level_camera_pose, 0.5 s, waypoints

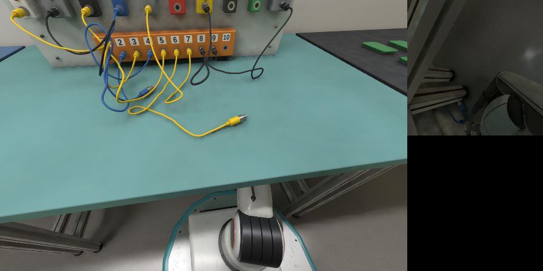R 316 989 783, 8 26 96, 57 78 -26, 5, tips 21 47 176, 22 86 177, 9 61 105, -14 57 94, -31 56 85. Base. Head -8 49. Camera 1073, 0 75 66, 100 0 0
R579747446508526596557578474005t500500500i500500500m500500500r500500500l500500500 B500500500 E500500

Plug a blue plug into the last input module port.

R585749454509523597546585476007t500499500i500501500 E501500
